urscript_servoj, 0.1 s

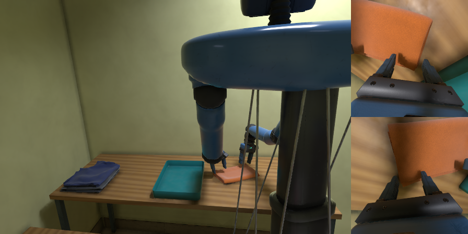R joints 3 31 54 13 -87 -15, 605 -194 54, -3 22 -98, -19 96 22, 60. L joints -20 25 64 9 -83 30, 565 3 55, 5 -18 -98, -18 97 -19, 70. Torso joints 746. Base. Camera -632 461 746, 95 -16 -25, -18 -98 -7
servoj([0.0516, 0.5429, 0.9356, 0.2189, -1.5187, -0.2609]) # right
rq_move(93) # right
servoj([-0.3503, 0.4336, 1.1226, 0.1537, -1.4426, 0.5235]) # left
rq_move(65) # left
set_torso([0.746])
set_base([0.000, 0.000, 0.0000])

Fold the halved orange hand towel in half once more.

servoj([0.0602, 0.5194, 0.9709, 0.2185, -1.5321, -0.2577]) # right
servoj([-0.3587, 0.4258, 1.1308, 0.1544, -1.4453, 0.5234]) # left
set_base([0.005, 0.000, 0.0061])
